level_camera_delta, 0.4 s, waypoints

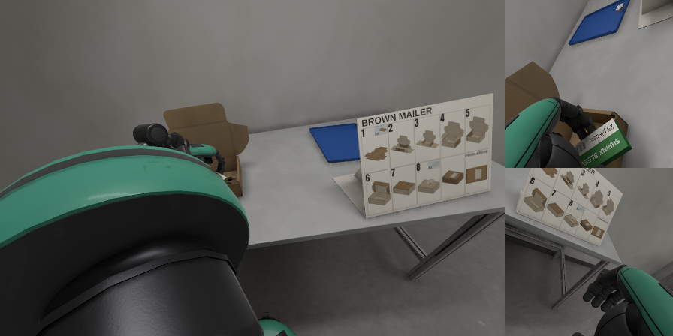R 448 332 -84, 6 98 17, 37 -18 91, 42, tips 15 18 124, 21 75 125, 4 75 125, -12 76 122, -28 78 109. L -172 348 418, 1 100 0, -68 1 -74, 37, tips 14 -19 124, 23 -71 125, 6 -70 125, -10 -43 56, -22 -42 51. Base. Head 57 34. Camera 1287, -8 62 78, 99 12 0

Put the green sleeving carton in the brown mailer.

R502501502500500500501t500500500i500501500m500500500l500500500 L502501502500500500486t502482497i499508498m499509497r500500500l500500500 B478493516
